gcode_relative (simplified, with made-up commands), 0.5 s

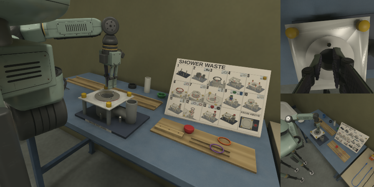R 589 79 1003, 0 0 -100, -10 -100 0, 20. Base. Camera 40 -398 1252, 81 46 -37, 52 -85 7

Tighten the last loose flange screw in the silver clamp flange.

G91 G1 X11.7 Y-8.8 Z-4.0 A-0.3 B0.0 C57.7 S19.7
